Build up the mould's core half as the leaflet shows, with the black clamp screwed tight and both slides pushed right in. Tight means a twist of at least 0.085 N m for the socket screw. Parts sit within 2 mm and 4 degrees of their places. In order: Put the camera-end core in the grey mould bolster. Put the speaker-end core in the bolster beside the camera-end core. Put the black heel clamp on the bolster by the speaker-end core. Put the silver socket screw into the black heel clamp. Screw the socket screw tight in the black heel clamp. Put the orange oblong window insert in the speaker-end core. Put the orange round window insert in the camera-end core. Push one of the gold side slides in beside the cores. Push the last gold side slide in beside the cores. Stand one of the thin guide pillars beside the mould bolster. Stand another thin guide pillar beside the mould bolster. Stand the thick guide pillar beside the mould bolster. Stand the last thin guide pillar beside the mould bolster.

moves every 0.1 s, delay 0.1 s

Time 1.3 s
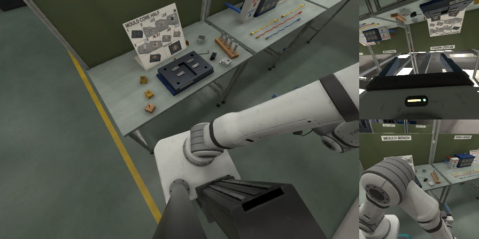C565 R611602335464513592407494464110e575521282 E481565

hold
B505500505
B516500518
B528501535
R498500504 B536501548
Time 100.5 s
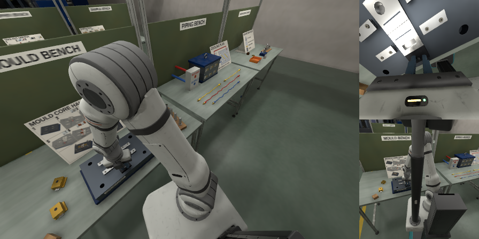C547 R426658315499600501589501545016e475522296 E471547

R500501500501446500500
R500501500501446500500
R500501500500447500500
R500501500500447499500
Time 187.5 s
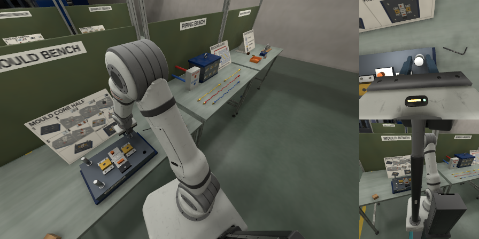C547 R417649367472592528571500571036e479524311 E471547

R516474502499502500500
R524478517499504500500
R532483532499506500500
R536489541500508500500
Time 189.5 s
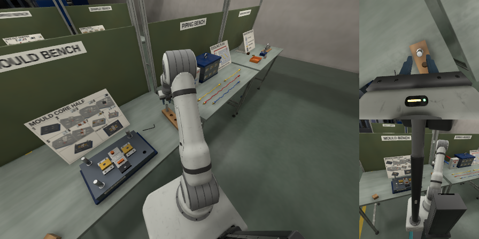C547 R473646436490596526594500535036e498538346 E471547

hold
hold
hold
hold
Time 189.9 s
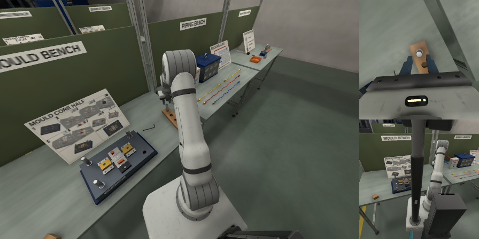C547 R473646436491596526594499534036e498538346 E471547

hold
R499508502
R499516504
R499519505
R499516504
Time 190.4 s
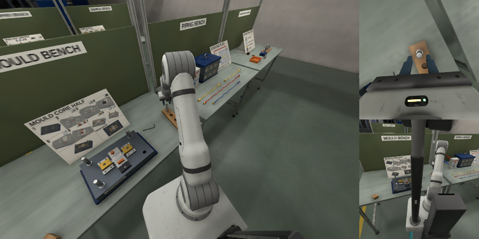C547 R472649437491596526594499534036e497540348 E471547

R499515503
R499513504
R499509503
hold
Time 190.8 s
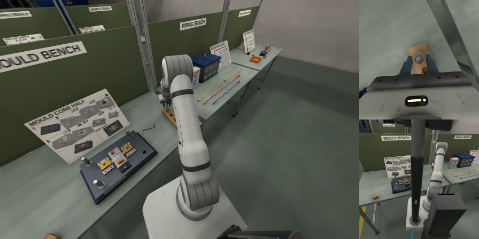C547 R472656439491596526594499534036e496544352 E471547

hold
hold
R500500499500500500464
hold
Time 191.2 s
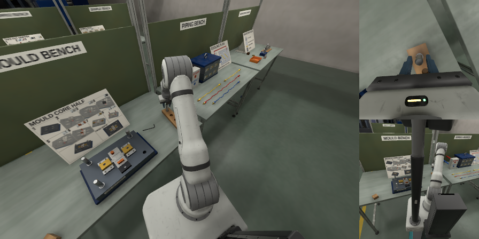C547 R472657439491596526594499534036e496545352 E471547

hold
hold
hold
hold
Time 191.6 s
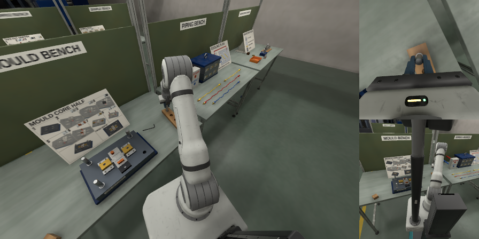C547 R472657439491596526594499534019e496545352 E471547

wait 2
R500490500
R500481499
R498473492500499501500
R495471481500498500500
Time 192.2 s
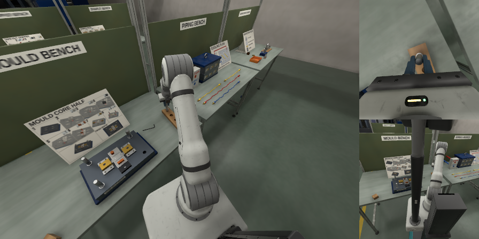C547 R472652438491596526594500534019e496543350 E471547

R491473467500496500500
R488477455500494500500
R486482448499493500500
R486485447499493500500
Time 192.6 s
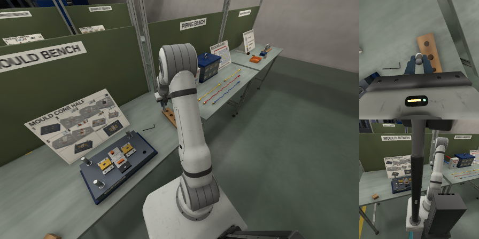C547 R468641423489596525591500541019e497533339 E471547

R485488446499493500500
R486489446499494500500
R486491446500494500500
R485492445500493500500
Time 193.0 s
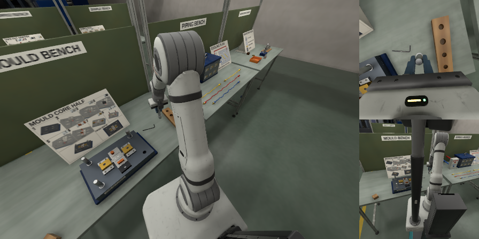C547 R462637401487596524587500549019e498523323 E471547

R485494445499493500500
R485495445499493500500
R485497446500493500500
R485497445500493500500
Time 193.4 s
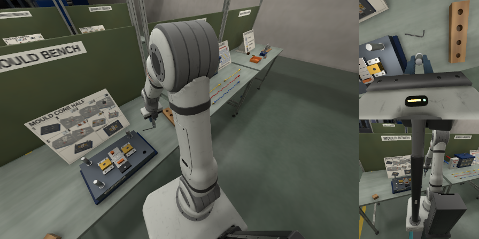C547 R456635378485596522582499558019e500517307 E471547

R485499445499493500500
R485502445499493500500
R485506446500493501500
R486509449500493501500
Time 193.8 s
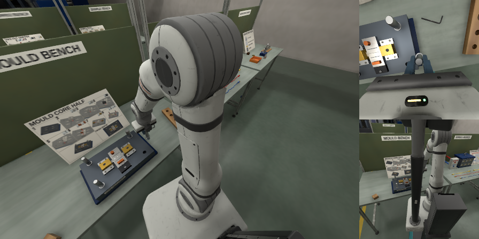C547 R449635354483596521575499566019e504514294 E471547

R490514461499495500500
R493516475499497500500
R496512488
hold
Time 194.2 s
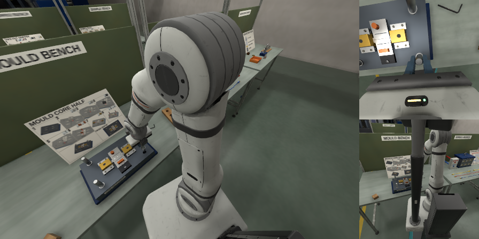C547 R446641340481596519571500570019e504513291 E471547

hold
hold
R500499500
hold
hold
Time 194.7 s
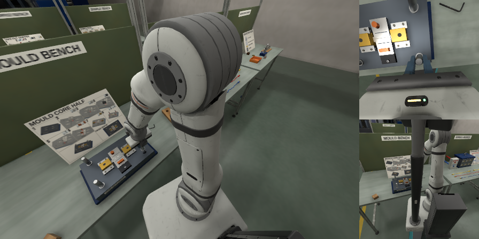C547 R446641340481596519571500570019e503514291 E471547

R501504500500499500500
R501508500
R501509500
R500508500
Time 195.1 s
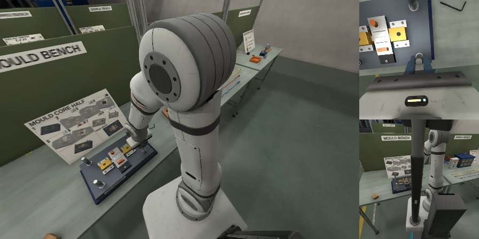C547 R446644340481596519570500571019e502514292 E471547

R500509499
R500511499
R500510500
R500508500
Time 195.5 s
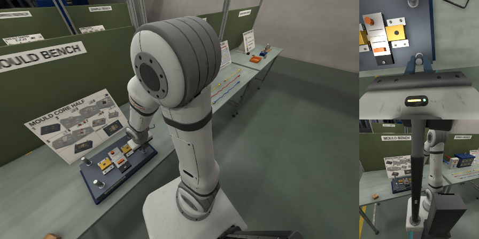C547 R446648339481596519570500571019e498515295 E471547

R501504500
hold
hold
R500501500500500500512
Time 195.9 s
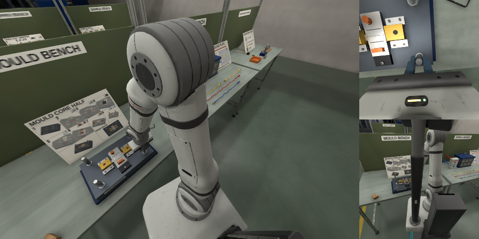C547 R446650340480596519570500571019e496515297 E471547

hold
hold
hold
hold
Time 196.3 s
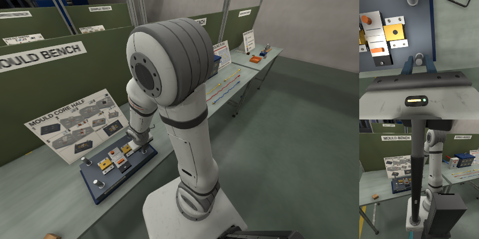C547 R446650340480596519570500571031e496515297 E471547

hold
R502491498500500500539
R503482497
R504476496
R503474497
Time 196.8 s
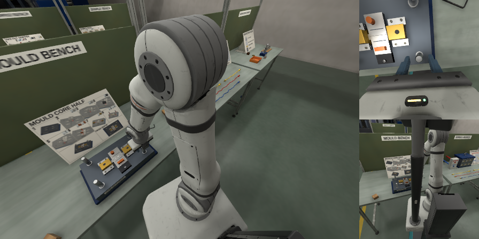C547 R447645339480596519570500571053e499514294 E471547

R500466500
R497460502
R496463503
R496472503
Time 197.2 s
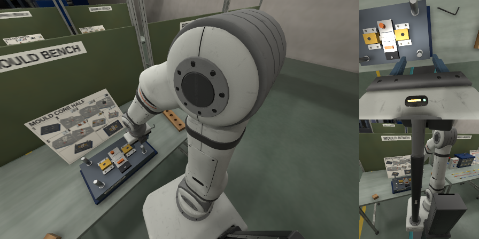C547 R446630339480596519570500571070e510512285 E471547

R498485503
hold
hold
R499500500
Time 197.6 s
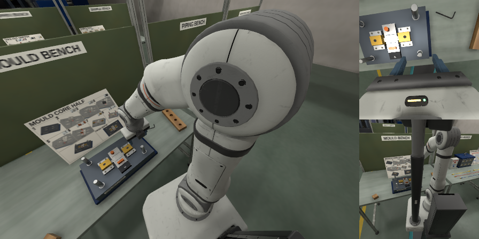C547 R446625339480596519571500571070e515512282 E471547

hold
hold
hold
hold
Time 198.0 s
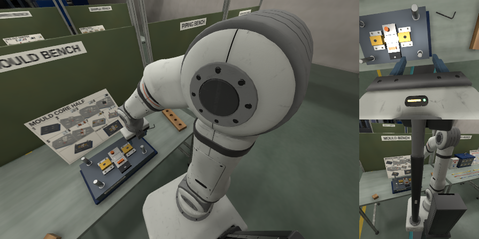C547 R446625339481596519570500571070e515512282 E471547

hold
hold
hold
hold
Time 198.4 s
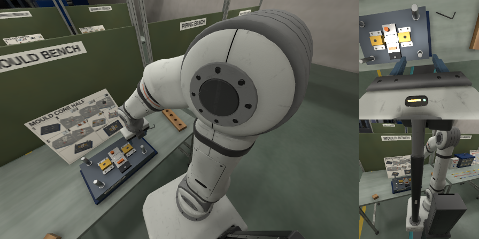C547 R446625339480596519570500571070e515512282 E471547

done
